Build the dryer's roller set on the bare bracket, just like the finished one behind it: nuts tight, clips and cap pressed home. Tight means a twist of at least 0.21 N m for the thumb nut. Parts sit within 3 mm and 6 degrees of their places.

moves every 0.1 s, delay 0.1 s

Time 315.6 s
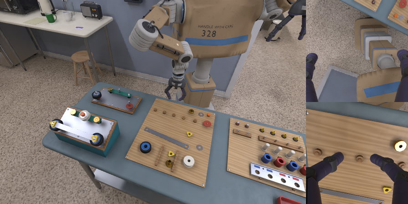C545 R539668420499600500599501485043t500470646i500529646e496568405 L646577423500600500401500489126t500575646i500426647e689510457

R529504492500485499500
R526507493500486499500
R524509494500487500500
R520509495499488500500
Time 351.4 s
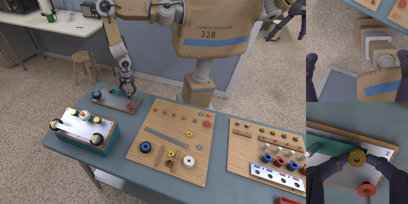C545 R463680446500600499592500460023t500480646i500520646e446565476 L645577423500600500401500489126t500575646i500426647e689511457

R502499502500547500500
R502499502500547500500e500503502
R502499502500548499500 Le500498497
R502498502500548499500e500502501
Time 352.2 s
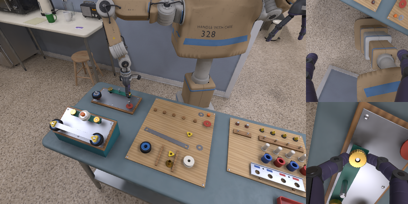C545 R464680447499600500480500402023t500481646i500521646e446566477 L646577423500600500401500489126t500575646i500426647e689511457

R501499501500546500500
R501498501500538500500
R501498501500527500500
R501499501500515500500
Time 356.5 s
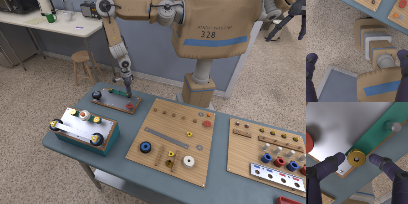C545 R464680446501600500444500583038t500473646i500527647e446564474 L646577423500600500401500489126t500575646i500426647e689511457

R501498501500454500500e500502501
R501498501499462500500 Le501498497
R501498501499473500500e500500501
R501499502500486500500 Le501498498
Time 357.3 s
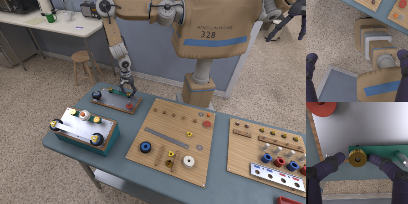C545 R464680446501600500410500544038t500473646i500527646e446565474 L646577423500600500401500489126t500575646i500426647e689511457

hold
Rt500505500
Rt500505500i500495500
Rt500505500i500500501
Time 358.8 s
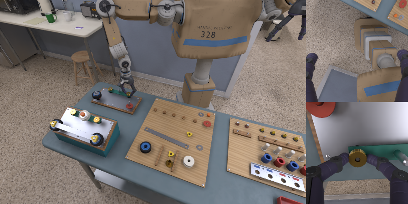C545 R464680446501600500418500557024t500480646i500521646e446565474 L646577423500600500401500489126t500575646i500426647e689511457

R500498501500543501500
R500498502500546501500
R501498502500547500500
R501498502500548500500
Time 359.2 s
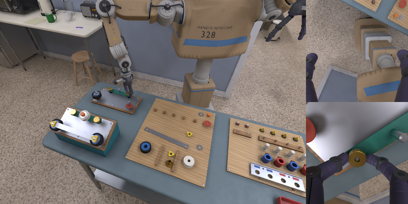C545 R464680446500600500464500593024t500480646i500521646e446565474 L646577423500600500401500489126t500575646i500426647e689511457

R501498502500547500500
R501498502500548500500e500503503
R501498502500547500500
R501499502500548500500
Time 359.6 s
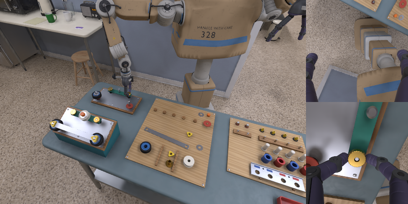C545 R463680446500600500535500594024t500479646i500520646e446565475 L646577423500600500401500489126t500575646i500426647e688511458

R501499502500548500500
R501498502500547500500
R501498502500546500500
R501498502500548500500
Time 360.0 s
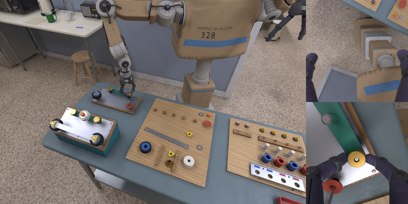C545 R463680446500600499588500547024t500479646i500520646e446565475 L646577423500600500401500489126t500575646i500426647e688511458

R501498502501547500500
R501498502501548500500e500503502
R501498502500548500500 Le500498499
R501498502500546500500e500502502
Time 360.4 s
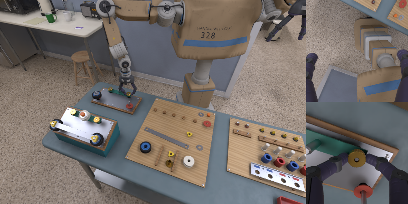C545 R463680446500600500597500477024t500479646i500520646e446565475 L646577423500600500401500489126t500575646i500426647e688511458

R501499502500547500500 Le500498497
R501498502500548500500e500502502
R502499501500548500500
R502498501500547500500
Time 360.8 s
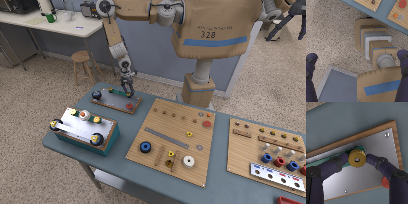C545 R463680447500600500557500418024t500480646i500520646e446566476 L646577423500600500401500489126t500575646i500426647e688511458

R501498502500547500500
R501498502500548500500
R501498502500547500500
R501499501500547500500
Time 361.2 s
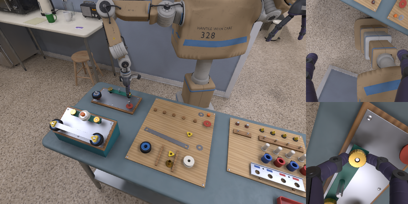C545 R464680447500600501490501401024t500480645i500521646e446566476 L646577423500600500401500489126t500575646i500426647e688511458

R501499501500546500500e500503503
R502498502499537500500 Le500498498
R502498502499527500500e500501502
R501499501500514500500
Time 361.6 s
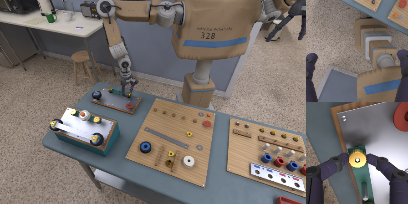C545 R464680447500600500434500425024t500480645i500521646e446566477 L646577423500600500401500489126t500575646i500426647e688511458

R501498501500505500500
hold
hold
Rt500506498i500490497
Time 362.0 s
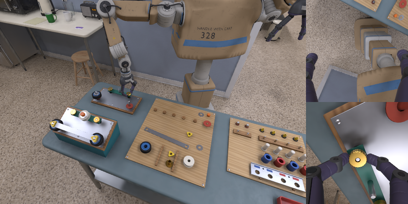C545 R464680447500600500428500431025t500480645i500522647e446567477 L646577423500600500401500489126t500575646i500426647e688511458

R501498501t500502499i500497499
Rt500499500i500501500
Rt500497500i500503500
Rt500496500i500504500
R501498501
Rt500497500
Rt500497500
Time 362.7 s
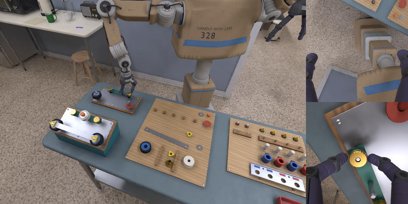C545 R464680447500600500428500431034t500475645i500526647e446566477 L646577423500600500401500489126t500575646i500426647e688511458

R501498501500498500500
R501498501500490500500
R501498501500479500500
R501499501500467500500
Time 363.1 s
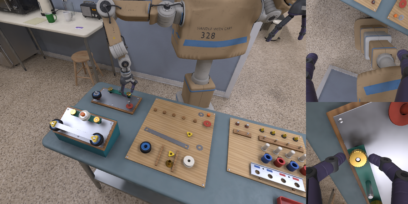C545 R464680447500600500446500416036t500473645i500526647e446566477 L646577423500600500401500489126t500575646i500426647e688511458

R500499501500458500500t500500501
R500499500500454500500
R501499501500453500500
R501498501499453500500
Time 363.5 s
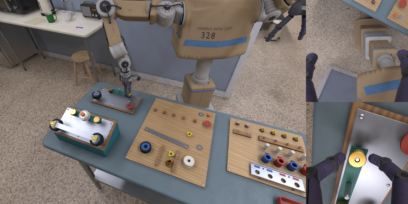C545 R464680447500600500513500401036t500473646i500526647e446566476 L646577423500600500401500489126t500575646i500426647e688511458

R501498501499453500500
R501499501500453501500e500502500
R501499501500452501500
R501498501500453500500
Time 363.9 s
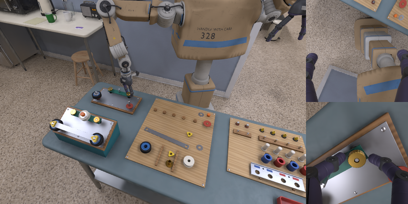C545 R464680447500600500575500434036t500473646i500526647e446566476 L646577423500600500401500489126t500575646i500426647e688512458

R501498502500453500500
R501499501500452500500
R501499501500453500500
R501498501500453500500
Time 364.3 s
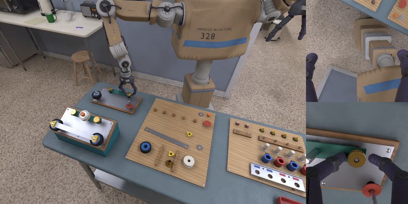C545 R463680447500600500600500492036t500473646i500526647e446565475 L646577423500600500401500489126t500575646i500426647e688512458

R501498502500453500500
R501498502500453500500e500502501
R501498500499453500500 Le500497499
R501499500499453500500e500501500
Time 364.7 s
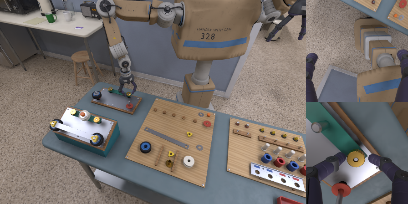C545 R463680446501600500581500559036t500473646i500526647e446565475 L646577423500600500401500489126t500575646i500426647e688511459

R500499501500452501500
R501498501500453501500
R501498502500454500500
R501499501500452500500
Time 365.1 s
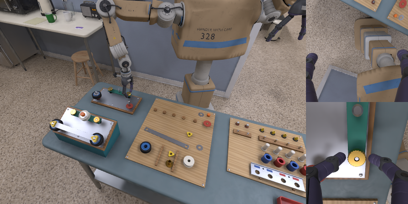C545 R463680446500600500513500599036t500473646i500526647e446565475 L646577423500600500401500489126t500575646i500426647e687512459

R501499501500452500500
R501498501500453500500
R501498502500453500500
R501499502500452500500
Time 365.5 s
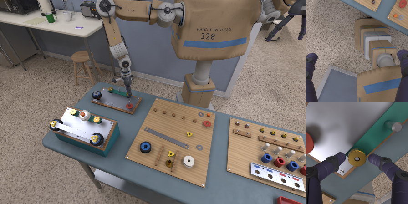C545 R464680446500600501444500583036t500473646i500526647e446564474 L646577423500600500401500489126t500575646i500426647e687512459

R500499501499455500500e499501502
R500498501499463500500
R501498500500473500500
R501499502500485500500
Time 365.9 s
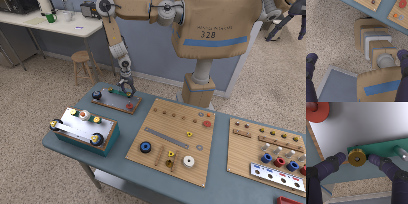C545 R464680446500600500412500548036t500473646i500526647e446564474 L646577423500600500401500489126t500575646i500426647e688511458

R501498501500495500500
hold
R501499501
Rt500506500i500495500
hold
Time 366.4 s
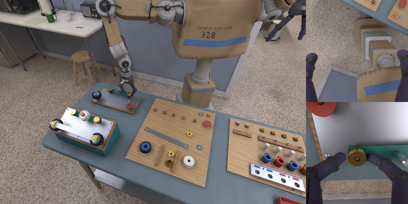C545 R464680446500600500410500544036t500474646i500526647e446564474 L646577423500600500401500489126t500575646i500426647e688511458

Rt500506500i500495500
Rt500506500i500495500
Rt500502500i500499500
Rt500512495i500483494
Rt500523489i500468484
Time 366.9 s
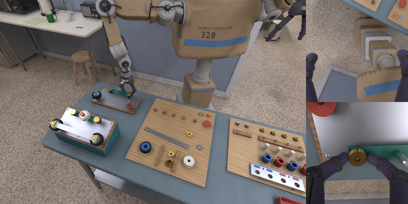C545 R464680446500600500410500544024t500480646i500521646e446564474 L646577423500600500401500489126t500575646i500426647e688511458

Rt500530484i500458476
hold
Rt500529485
hold
hold
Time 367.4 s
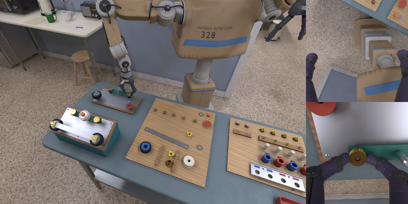C545 R464680446500600501410500544022t500481646i500520646e446564474 L646577423500600500401500489126t500575646i500426647e688511458

R500498500500508500500
R500498500500517500500
R500498500499524501500
R500498500499529501500
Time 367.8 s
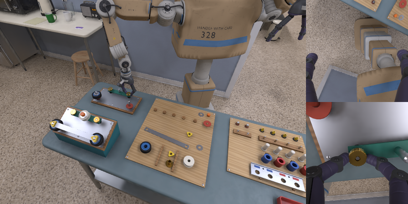C545 R464680446501600501419500558022t500481646i500520646e446564474 L646577423500600500401500489126t500575646i500426647e688511458

R500498501500532500500
R500498501500532500500
R500498501500533500500
R500498501500533500500
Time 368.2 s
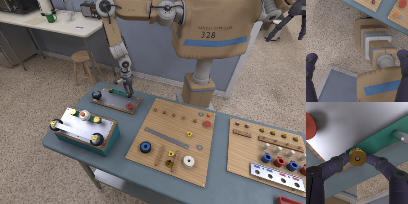C545 R464680446501600500460500592022t500481646i500520646e446564474 L646577423500600500401500489126t500575646i500426647e688511458

R500498501500532501500
R500498502500532501500e500503503
R500498502500532500500
R500497503500533500500
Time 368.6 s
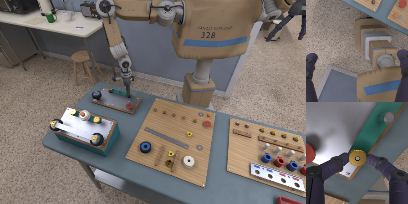C545 R464680446501600500507500600022t500481646i500520646e446565475 L646577423500600500401500489126t500575646i500426647e688511459

R500497503500533500500
R500498503500532500500
R500498503500532500500
R500497503501532500500
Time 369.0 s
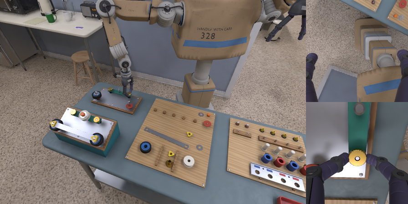C545 R464680446501600499549500587022t500481646i500519646e446565475 L646577423500600500401500489126t500575646i500426647e688511459

R501498503501532500500
R501498504500533500500
R501497504500532500500
R502497504501532500500
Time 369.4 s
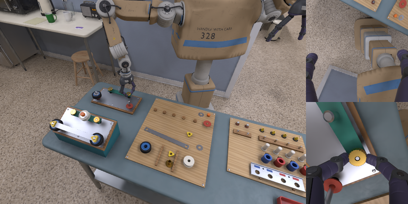C545 R463680446500600499584500554022t500481646i500519646e446565475 L646577423500600500401500489126t500575646i500426647e688511459

R502498504501532500500
R502498504501532500500e500503502
R502498504501532500500 Le499499498
R503498505500532500500e500502502
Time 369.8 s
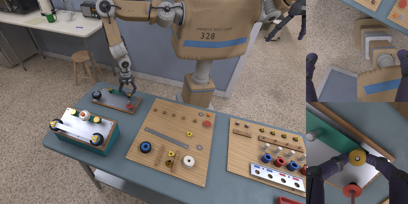C545 R463680446500600499600500509022t500481646i500519646e446565475 L646577423500600500401500489126t500575646i500426647e688511459

R503498504500532500500
R503497504501532499500
R503498504500532499500
R503497504500532499500
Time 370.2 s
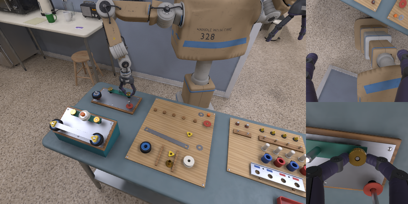C545 R463680446499600500592500461022t500481646i500520646e446566476 L645577423500600500401500489126t500575646i500426647e688512459

R504497504501532499500
R504498503501532499500
R504498503500533500500
R503498502500530500500
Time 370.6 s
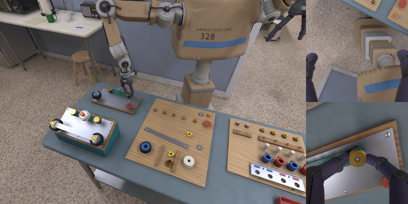C545 R463680447500600500563500422022t500481646i500520646e446566476 L646577423500600500401500489126t500575646i500426647e688512459

R503498502500519499500
hold
hold
R503498502500508500500
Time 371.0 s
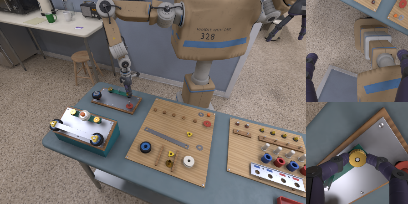C545 R463680447500600500544500410022t500481646i500520646e446566476 L646577423500600500401500489126t500575646i500426647e688512459

R503498501500516500500
R503498501500521500500
R503498501500526500500
R503498501499527499500
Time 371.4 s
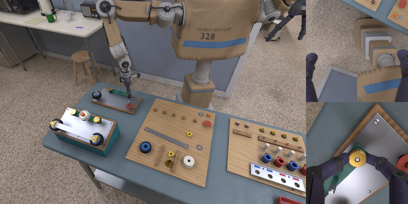C545 R463680447499600501519501402022t500481646i500520646e446566475 L646577423500600500401500489126t500575646i500426647e688512459

R502497501499527499500
R502497501500528500500
R502498501500528500500
R502498500500527500500
